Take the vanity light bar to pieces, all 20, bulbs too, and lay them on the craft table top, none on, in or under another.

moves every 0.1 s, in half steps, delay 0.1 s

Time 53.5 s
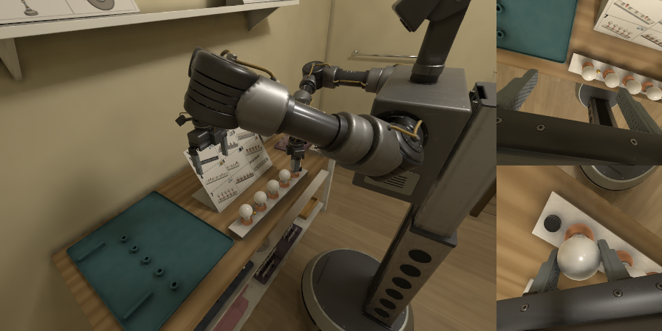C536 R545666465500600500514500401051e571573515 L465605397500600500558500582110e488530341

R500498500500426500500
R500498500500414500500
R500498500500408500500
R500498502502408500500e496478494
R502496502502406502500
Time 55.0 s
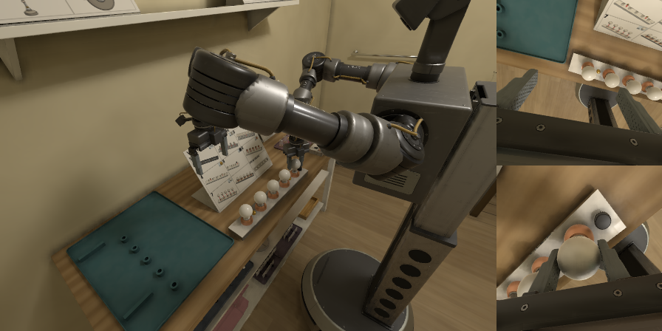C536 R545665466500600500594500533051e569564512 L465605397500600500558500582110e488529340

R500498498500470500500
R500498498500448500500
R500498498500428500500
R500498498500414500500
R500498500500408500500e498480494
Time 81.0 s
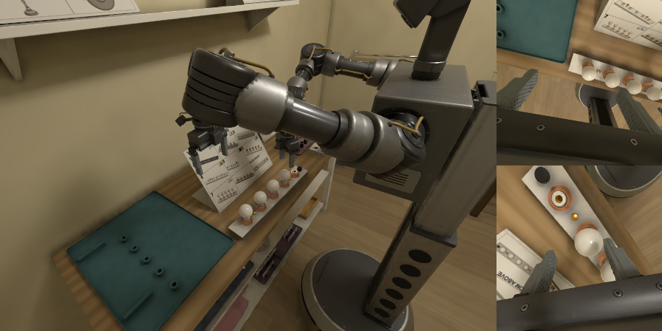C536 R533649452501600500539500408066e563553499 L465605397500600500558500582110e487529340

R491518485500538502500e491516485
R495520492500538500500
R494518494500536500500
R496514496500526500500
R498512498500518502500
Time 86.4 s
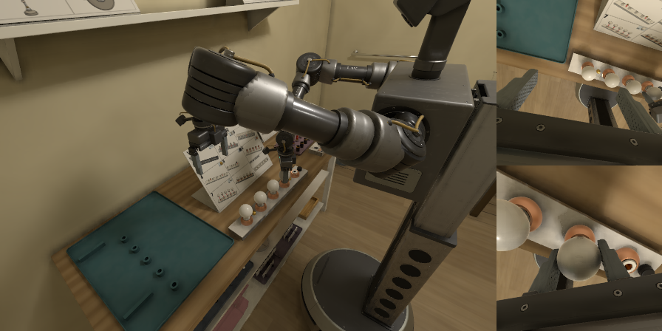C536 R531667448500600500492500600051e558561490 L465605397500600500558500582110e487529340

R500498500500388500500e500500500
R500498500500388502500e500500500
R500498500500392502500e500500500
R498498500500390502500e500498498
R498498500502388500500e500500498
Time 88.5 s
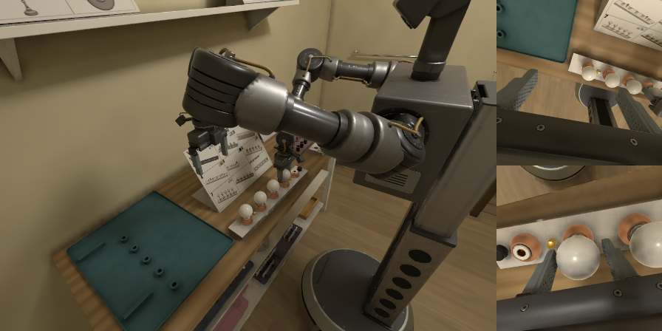C536 R530667448499600500437499423062e558557488 L465605397500600500558500582110e487529340

R500500498500594500500
R502500500500604500500
R502500500500610500500
R502502500500610500500
R500502500500610500500
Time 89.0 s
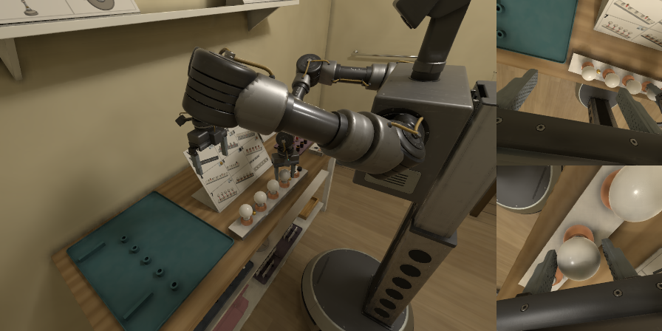C536 R531667448500600500400500492062e558563491 L465605397500600500558500582110e487529340

R502500500500610500500
R502500500500612500500
R500500500500610500500
R500500500500610500500
R500500500500610500500
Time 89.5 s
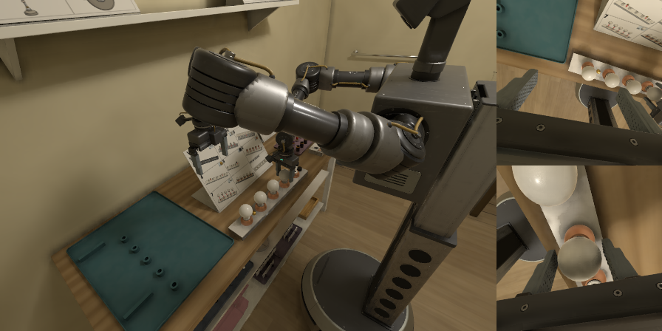C536 R531667448500600500437500578062e559571495 L465605397500600500558500582110e487529340

R502500500500610500500e502504502
R500500500500610500500e500496498
R500500500500610500500e498496498 Le500500500
R500502498500608500500e500500498
R500500500500610500500 Le504506500
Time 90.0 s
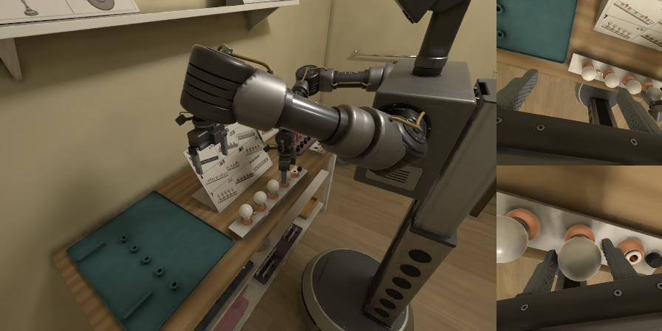C536 R531667448500600500530500596062e559573495 L465605397500600500558500582110e487528340

R498496500500612500500e500494500
R504504500500612500500 Le504510500
R500496500500610500500e498486498
R502498500500610500500e500496500 Le496492500
R502502502500610500500e500500500
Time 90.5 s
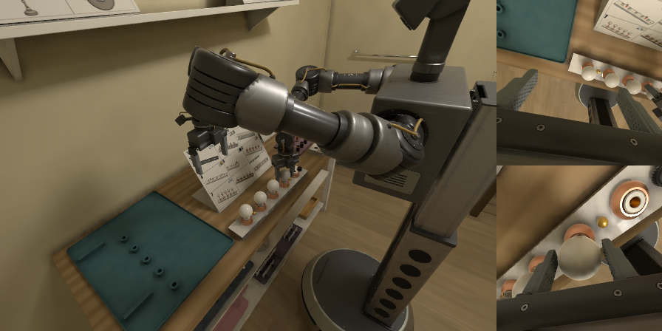C536 R531667448500600500596501529062e559573495 L465604397500600500558500582110e488529340

R498498502500610500500e500496500
R500504500500610500500 Le500502500
R500498500500610500500e500498500
R500496500498610500500 Le498492500
R502502500498608500500e500498500
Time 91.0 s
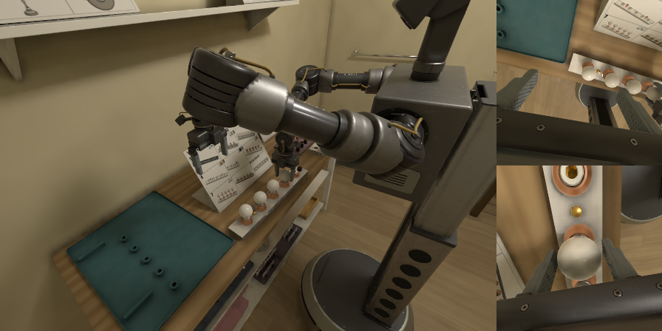C536 R530666448499600500578501438062e559572495 L465604397500600500558500582110e488529341

R498496500500604500500e500494500 Le496494500
R502502500500588500500
R502502500500564500500
R500498502500538500500
R502500500500516500500
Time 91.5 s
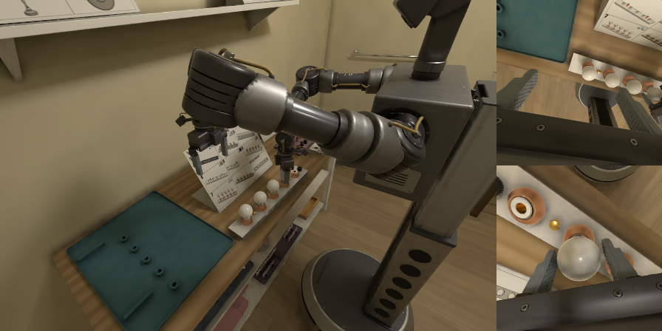C536 R531667448499600500508500400062e560574496 L465605397500600500558500582110e487529340

hold
hold
hold
R500500500500500500496
hold
R500500500
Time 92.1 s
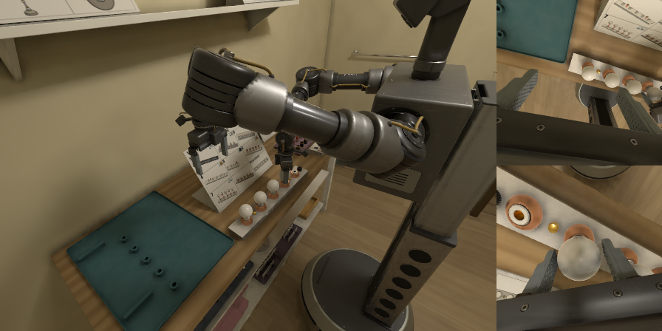C536 R531667448500600500501500400062e560575496 L465605397500600500558500582110e487529340

R500500500500500500496
hold
R500500500500500500496
hold
R500500500500500500496
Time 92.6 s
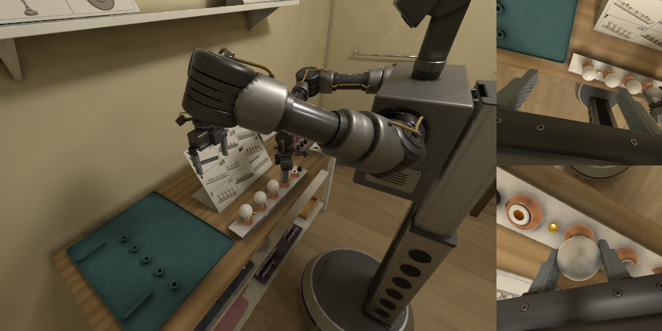C536 R531667448500600500501500400051e560575496 L465605397500600500558500582110e487529340

hold
R500500500500500500496
R500500500500492500500
R500500500500476500500
R500500500500452500500e498484496
R500500500500426500500
R500500500500406500500
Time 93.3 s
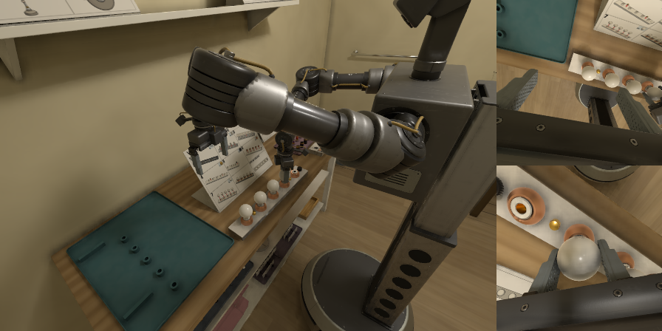C536 R531667448500600500517500401051e560573496 L465605397500600500558500582110e487529340

R502500500500396500500
R502500500500392500500e495470488
R500500500502388500500 Le500498500
R500500500500390500500
R500500500500388500500e497472486 L502502498
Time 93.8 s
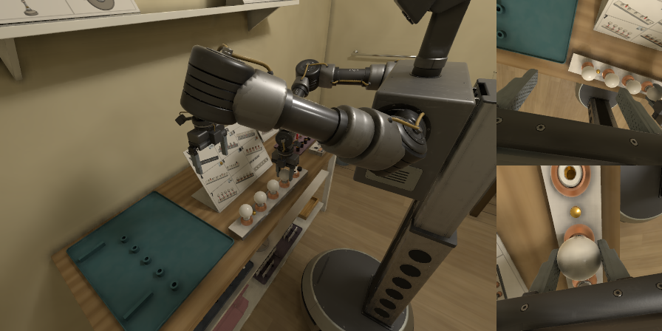C536 R531667448500600500588500452051e559567493 L465604397500600500558500582110e487528340

R498500500500390500500
R500500502500390502500
R500498502500390502500e499484492
R500498502500388502500
R498500500500388500500e500498498
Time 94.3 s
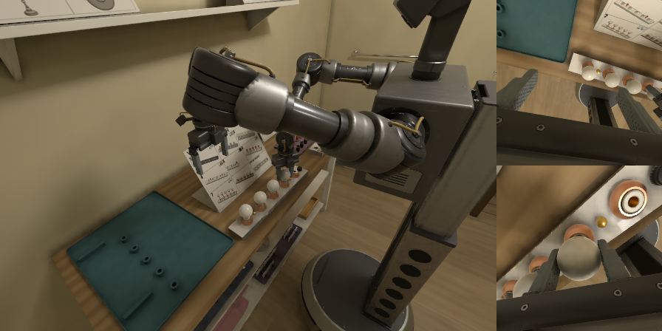C536 R531666448500600500589500546051e558561490 L465605397500600500558500582110e487529340

R500500500502388500500
R500498500500390502500e500500500
R500500500500390502500e500500502
R498500500500390500500e500502502
R500498500500390500500e500502500
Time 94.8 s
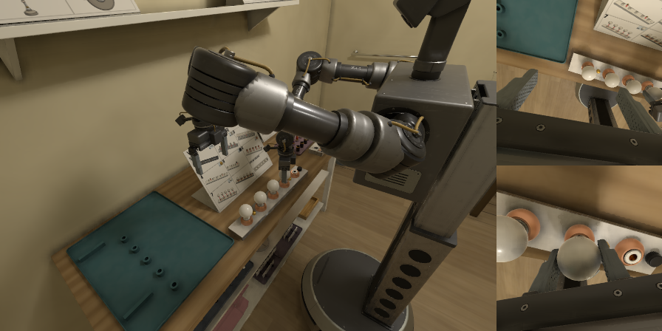C536 R531666448500600500512500599051e558559489 L465605397500600500558500582110e487529340

R500498500500388500500e500500502
R500498500500388500500e500500502
R500500498500388500500e500500500
R500500498500390500500e502500500
R500500498500390500500e500498500
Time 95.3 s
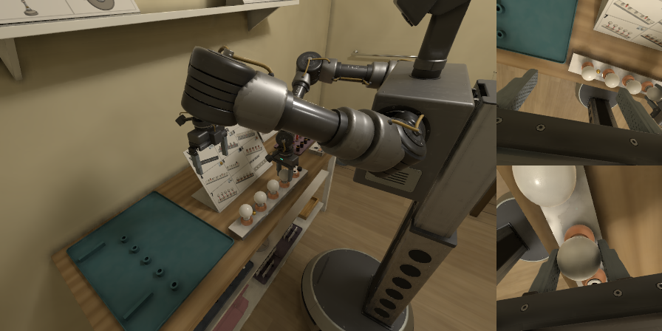C536 R531666448500600500424500565051e558560489 L465605397500600500558500582110e487528340

R500500498500388500500e500500502
R500500498500390500500e500500500
R500500500500390500500e502502502
R500500500500390500500
R500500500500396500500
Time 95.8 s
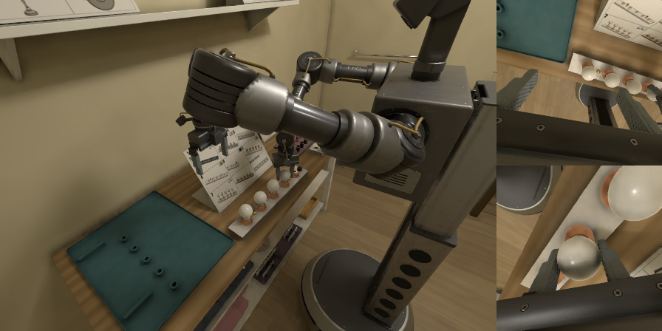C536 R531666448500600500403500474051e558560489 L465605397500600500558500582110e487529340

R500500500500412500500
R500502498500436500500
R500502500500460500515
R500502500500482500511
hold
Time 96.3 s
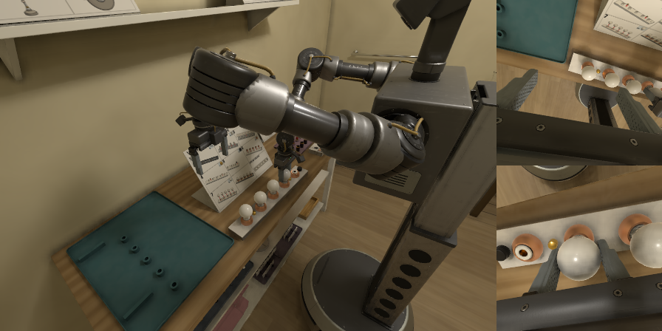C536 R531666448500600500441500419051e558556486 L465605397500600500558500582110e488529340

R500500500
R500498500500510500500
R502498500500524500500
R502500502500546502500
R500500502500574502506
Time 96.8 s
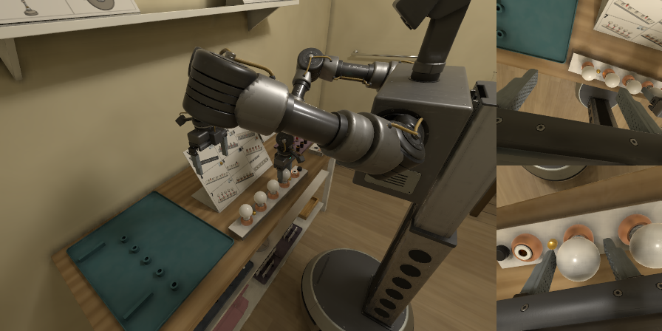C536 R531666448500600500437500422066e558556487 L465605397500600500558500582110e488529340

R500500502498594500500
R498500500498604500500
R500500500500608500500
R500498500500612500500
R502498500500612500500
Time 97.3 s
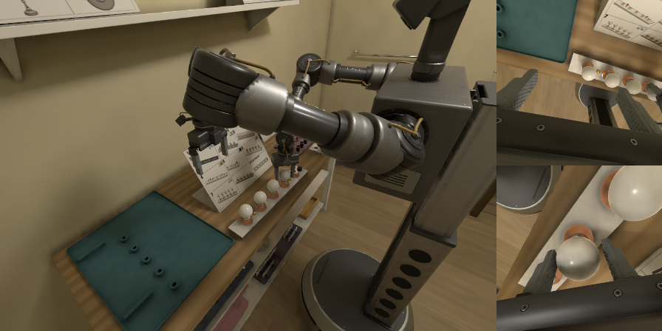C536 R531666448500600500400500491062e558562491 L465605397500600500558500582110e488529340

R500500500500612500500
R500500498500610500500
R502502498500610500500
R502502500500610500500e502522506
R500502502500612500500
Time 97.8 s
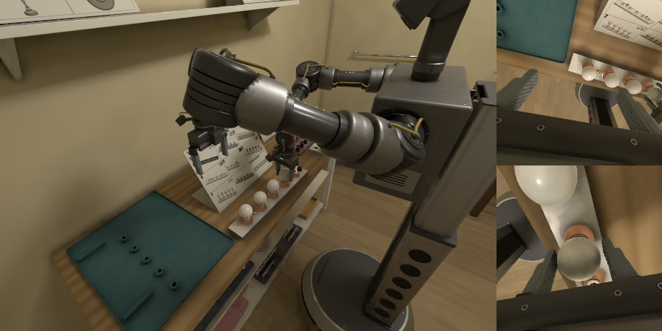C536 R531666448500600500430500571062e559570495 L465605397500600500558500582110e488529340

R500500500500610500500e502512502
R502502500500610500500e500506500 Le504510500
R498498500500610500500
R500500500500610500500
R498496500500610500500
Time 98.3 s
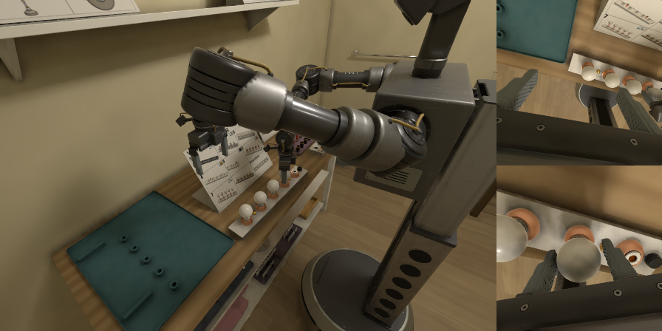C536 R531667448500600500529500596062e560573496 L465605397500600500558500582110e487529340

R500500500500610500500
R500502500500612500500
R500500500500612500500
R500500500500612500500
R502500500500610500500
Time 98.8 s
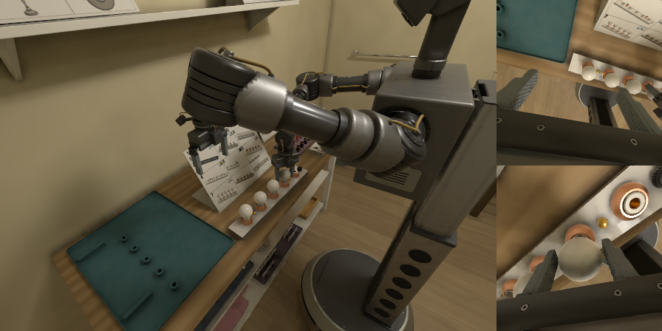C536 R530666448500600500596500530062e561580497 L465605397500600500558500582110e487529340

R502500500500610500500
R502500500500610500500e487420487
R500500500500610500500e485404485 Le502502500
R502496504500610498500e493446491
R500496498498608500500
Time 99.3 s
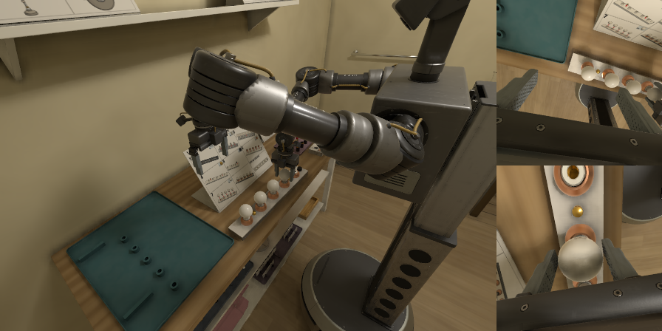C536 R531667449499600501578501438062e559573495 L465605397500600500558500582110e487530340

R502502502498604500500e500500500
R500500504500588500500
R500500500500562500500
R502502498500538500500
hold
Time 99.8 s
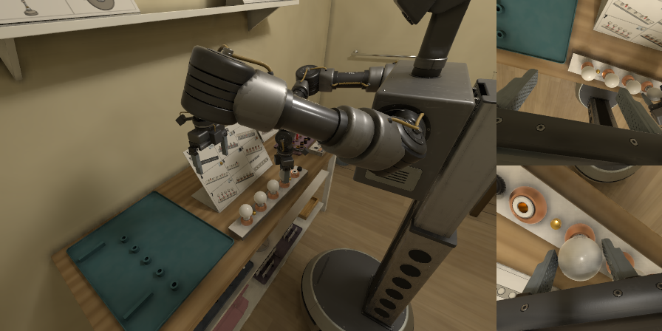C536 R531666448500600500509500400062e560573495 L465605397500600500558500582110e487528340

R502500500500504500500
hold
R500500500
R500500500500500500496
hold
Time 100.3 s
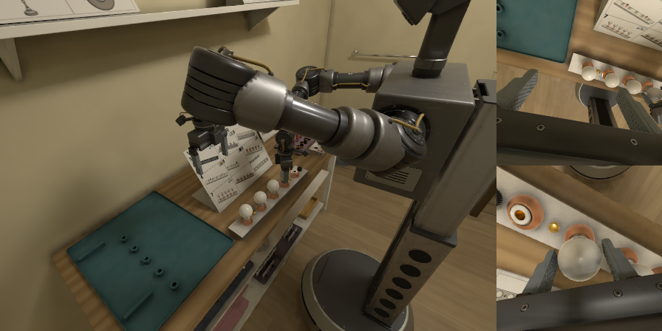C536 R531666448500600500501500400062e560574496 L465605397500600500558500582110e487528340

hold
R500500500500498500496
hold
R500500500500500500496
hold
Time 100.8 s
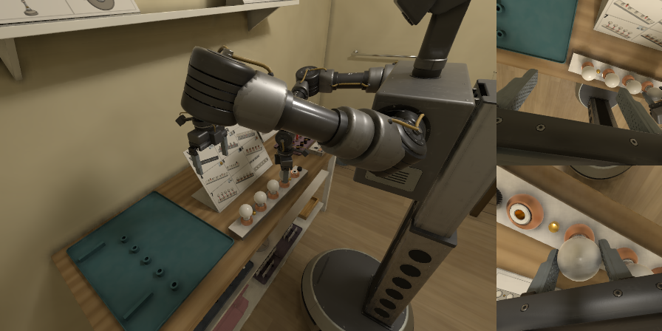C536 R531666448500600500502500400054e560574496 L465605397500600500558500582110e487528340

R500500500500500500496
hold
R500498500500500500496
R500498500500498500500
R500500500500486500500
R500500500500468500500
R500500500500438500500
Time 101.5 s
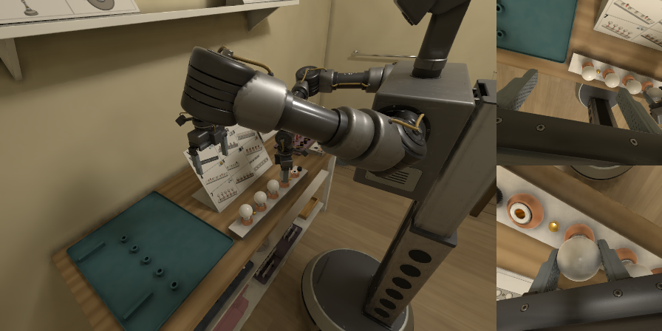C536 R531666448500600500505500400051e560574496 L465605397500600500558500582110e487528340

R500498500500414500500
R502498500500400500500e496472494
R502498500500394500500
R500498502500390500500
R498498500500390500500e495468488
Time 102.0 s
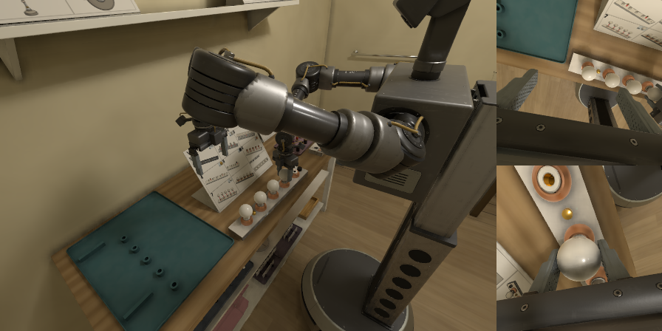C536 R531666448500600500571500429051e559569494 L465605397500600500558500582110e487529340

R498500500500390502500
R500500500500388502500
R500500500500388502500
R498498500502390500500e495468480
R498498500502390500500e497482488
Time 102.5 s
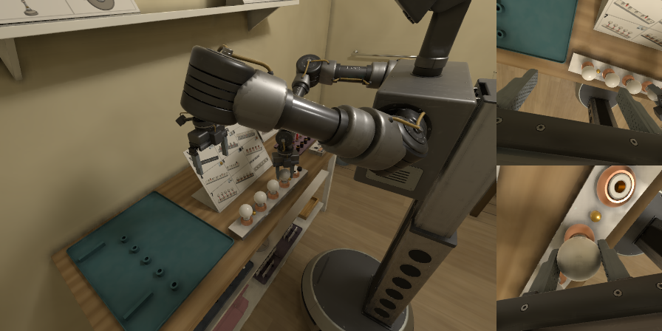C536 R531666448500600499598500519051e558562491 L465605397500600500558500582110e487528340

R500498500500390502500
R500498500498388502500e502500504
R500498500500388500500
R500498500500390500500e502504504
R500498500500390502500
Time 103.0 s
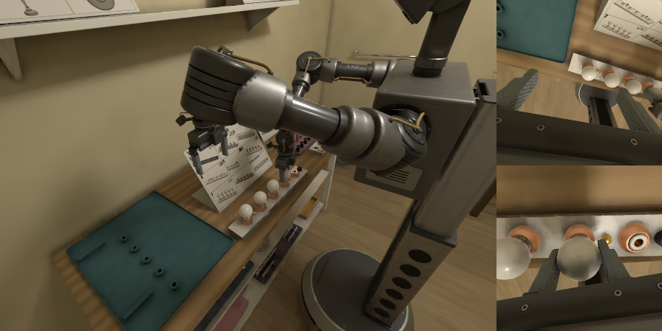C536 R531666448500600500539500592051e558559489 L465605397500600500558500582110e487528340

R500498500500390502500e502504506
R500498500500388500500
R500498500500390500500e500504502
R500498500500390500500
R500498500500390500500e502504504
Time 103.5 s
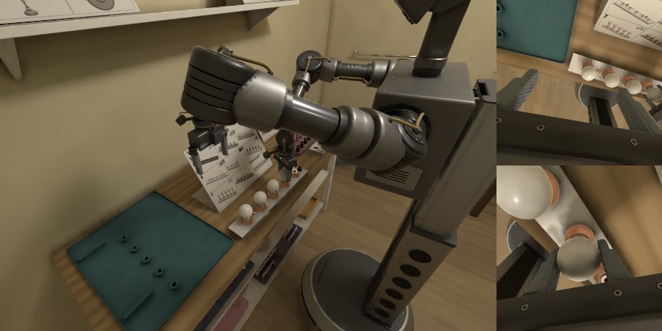C536 R531666448500600500446500584051e558559489 L465605397500600500558500582110e487528340

R500498502500390500500
R500498502500390502500e502504504
R500498500500388502500
R500500500502390502500e500504502
R500500500502390500500
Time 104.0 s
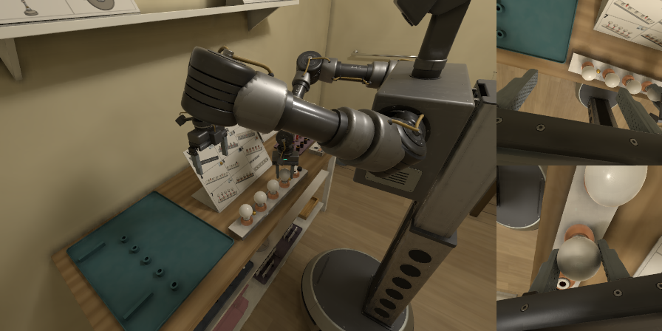C536 R531666448500600499400500503051e558559490 L465605397500600500558500582110e487528340

R500500500500394500500
R500500500500400500500
R500498500500422500500
R498498500500450500514
R498498500500474500511
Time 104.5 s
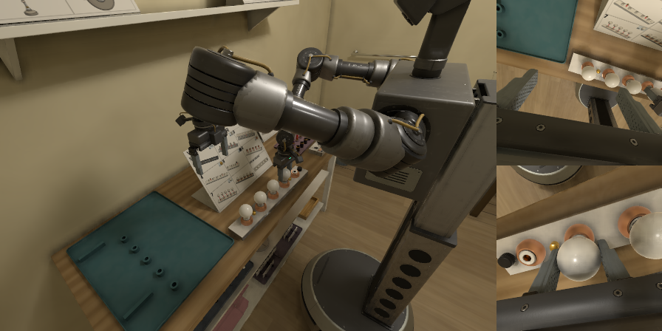C536 R531666448500600500433500425051e557556487 L465605397500600500558500582110e487528340

hold
hold
R502500500500504500500
R502500500500516500500
R500502500500534500500
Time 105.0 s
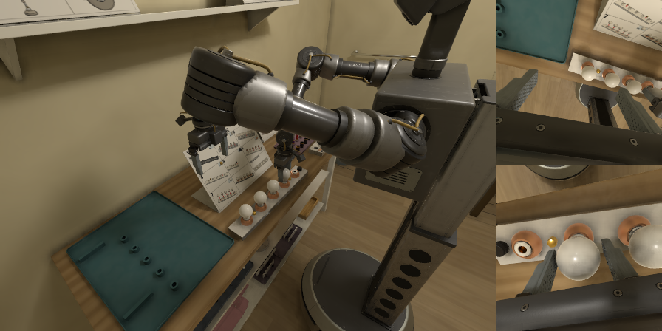C536 R531665448500600500442500419062e557555486 L465605397500600500558500582110e487528340

R500502500500562500500
R500500500500584500500
R500500500500602500500
R500500500500606502500
R500500500500610502500
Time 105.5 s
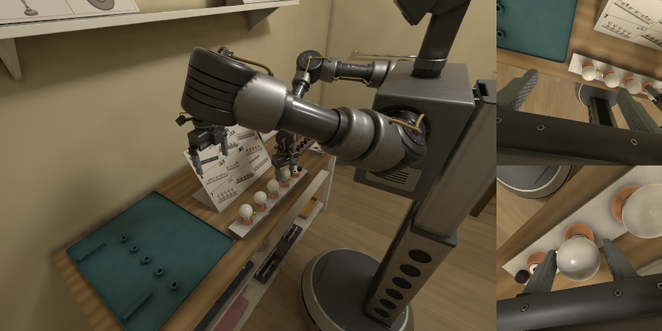C536 R531666448500600500407500463062e558559489 L465605397500600500558500582110e487528340

R500500500500610500500
R500500500500612500500
R500500500500610500500
R500500500500610500500
R502500500500610500500
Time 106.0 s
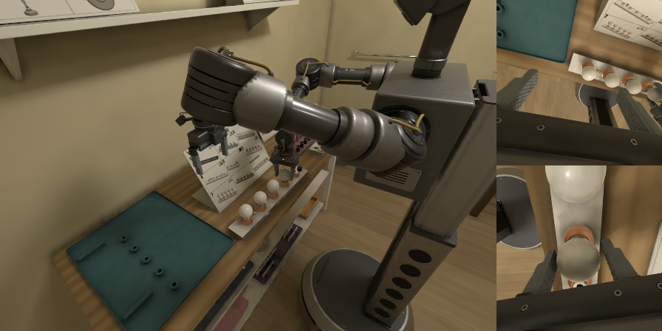C536 R530666448500600500417500557062e559567494 L465605397500600500558500582110e487528340

R502500502500612500500
R502500502500612500500
R500500502500610500500
R500500500500610500500
R500500500500610500500
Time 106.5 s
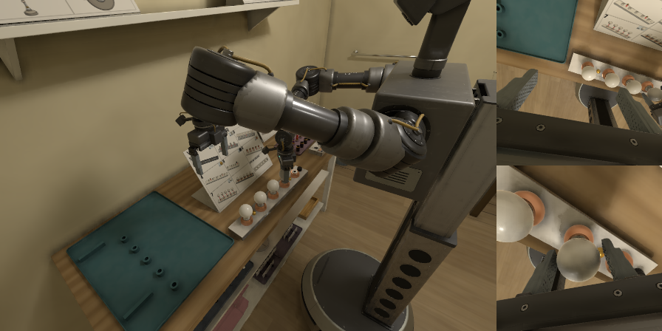C536 R531666448500600500501500600062e560574496 L465605397500600500558500582110e487528340

R500500502500610500500
R500500500500610500500
R500500500500610500500
R502500498500610500500
R502500500500610500500
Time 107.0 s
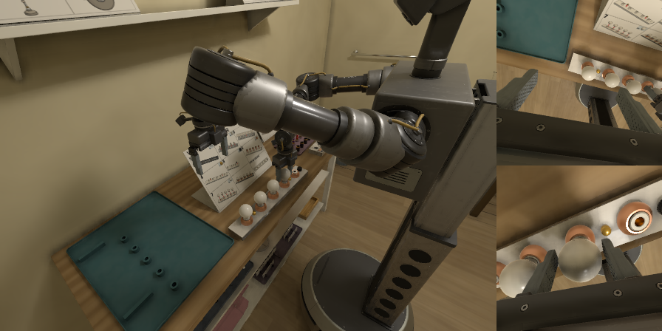C536 R530666448500600500583500556062e561581497 L465605397500600500558500582110e487528340

R502500500500612500500
R500500500500610500500
R500498500500612500500
R500498498500610500500
R500498498500610500500
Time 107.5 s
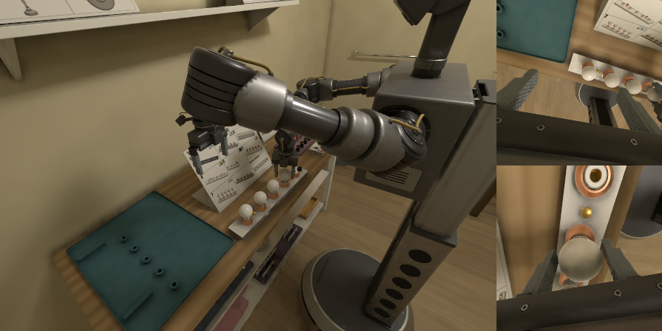C536 R531666449499600500593500463062e562585498 L465605397500600500558500582110e487528340

R500500498500610500500
R500500500498608500500
R502500502498600500500
R502500502500576500500
R502500498500550500500
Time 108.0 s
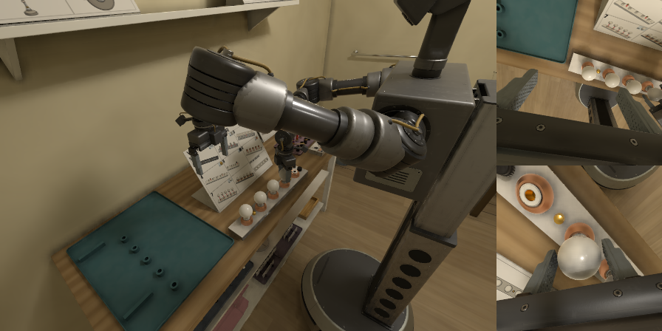C536 R531665448500600500524500403062e562585498 L465605397500600500558500582110e487528340

R500500496500526500500
R500500498
hold
hold
R502500502500500500496e500492502
